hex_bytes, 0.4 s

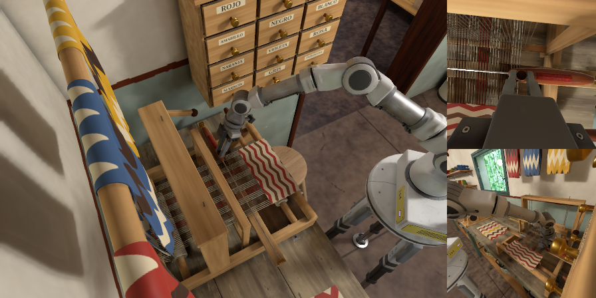R -54 940 599, -33 93 -17, -44 0 90, 18. Camera 1976, -4 84 54, 100 4 0

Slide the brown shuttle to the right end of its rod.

7FA8507FD80C7FA7FED15
